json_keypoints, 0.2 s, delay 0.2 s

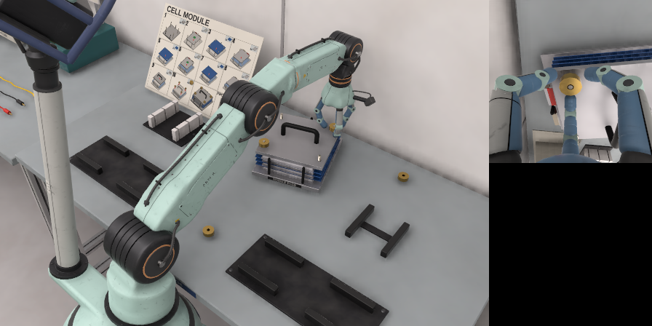R 639 -40 95, -1 0 -100, -95 31 1, 41, tips 0 -28 146, 25 14 147, -25 14 146. Base. Camera -400 -621 991, 56 50 -66, 65 -76 -2
{"arm": {"points": [640.0, -40.6, 214.8, 668.4, -49.9, 94.6, 610.3, -30.8, 94.9], "thumb": [0.0, -28.2, 146.2], "index": [25.2, 14.5, 146.6], "middle": [-24.8, 14.1, 146.5]}, "base": [0.0, 0.0, 0.000]}

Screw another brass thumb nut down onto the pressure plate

{"arm": {"points": [639.3, -41.2, 214.5, 668.9, -49.1, 94.5, 609.8, -31.9, 94.5], "thumb": [0.0, -28.3, 146.2], "index": [25.7, 14.6, 145.9], "middle": [-24.7, 14.0, 146.5]}, "base": [-0.2, -0.1, 0.000]}
